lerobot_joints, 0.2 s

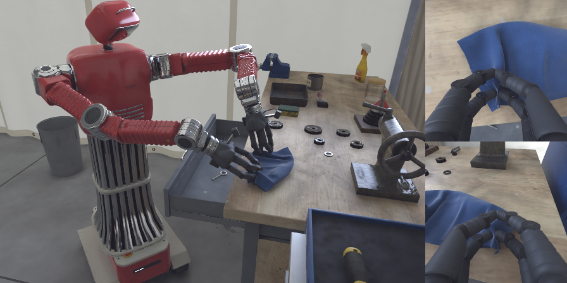R joints 83 -13 -55 34 72 -41 63, 767 221 202, 48 72 -50, 83 -55 1, 0, tips 18 -4 148, 18 6 149, -18 4 146, -18 -13 147. L joints 113 48 -107 87 -99 81 -13, 648 360 182, 26 21 -94, 60 -80 -1, 0, tips 18 3 147, 18 -7 148, -18 -5 146, -18 10 147. Torso joints 330. Camera 1447 -352 744, -76 47 -45, 52 85 1
{"right_j1.pos": 82.7, "right_j2.pos": -13.1, "right_j3.pos": -54.8, "right_j4.pos": 33.6, "right_j5.pos": 72.4, "right_j6.pos": -40.7, "right_j7.pos": 63.2, "right_grip.pos": 0, "right_thumb_x.pos": 18.4, "right_thumb_y.pos": -4.1, "right_thumb_z.pos": 147.5, "right_index_x.pos": 18.4, "right_index_y.pos": 5.8, "right_index_z.pos": 148.6, "right_middle_x.pos": -18.4, "right_middle_y.pos": 3.5, "right_middle_z.pos": 146.4, "right_ring_x.pos": -18.4, "right_ring_y.pos": -12.5, "right_ring_z.pos": 147.0, "left_j1.pos": 112.8, "left_j2.pos": 47.6, "left_j3.pos": -107.2, "left_j4.pos": 87.1, "left_j5.pos": -99.0, "left_j6.pos": 80.5, "left_j7.pos": -13.2, "left_grip.pos": 0, "left_thumb_x.pos": 18.4, "left_thumb_y.pos": 3.1, "left_thumb_z.pos": 147.4, "left_index_x.pos": 18.4, "left_index_y.pos": -6.7, "left_index_z.pos": 148.5, "left_middle_x.pos": -18.4, "left_middle_y.pos": -5.3, "left_middle_z.pos": 146.3, "left_ring_x.pos": -18.4, "left_ring_y.pos": 10.3, "left_ring_z.pos": 146.8, "t1.pos": 330.3}

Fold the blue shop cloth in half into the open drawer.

{"right_j1.pos": 82.7, "right_j2.pos": -13.4, "right_j3.pos": -54.7, "right_j4.pos": 32.9, "right_j5.pos": 72.6, "right_j6.pos": -40.5, "right_j7.pos": 62.6, "right_grip.pos": 0, "right_thumb_x.pos": 18.4, "right_thumb_y.pos": 14.2, "right_thumb_z.pos": 137.8, "right_index_x.pos": 18.4, "right_index_y.pos": -21.5, "right_index_z.pos": 133.0, "right_middle_x.pos": -18.4, "right_middle_y.pos": -18.3, "right_middle_z.pos": 134.4, "right_ring_x.pos": -18.4, "right_ring_y.pos": 11.0, "right_ring_z.pos": 136.1, "left_j1.pos": 112.4, "left_j2.pos": 47.5, "left_j3.pos": -107.3, "left_j4.pos": 86.9, "left_j5.pos": -99.3, "left_j6.pos": 80.1, "left_j7.pos": -13.1, "left_grip.pos": 0, "left_thumb_x.pos": 18.4, "left_thumb_y.pos": -15.8, "left_thumb_z.pos": 136.9, "left_index_x.pos": 18.4, "left_index_y.pos": 22.0, "left_index_z.pos": 131.8, "left_middle_x.pos": -18.4, "left_middle_y.pos": 17.6, "left_middle_z.pos": 133.6, "left_ring_x.pos": -18.4, "left_ring_y.pos": -14.8, "left_ring_z.pos": 133.5, "t1.pos": 330.3}
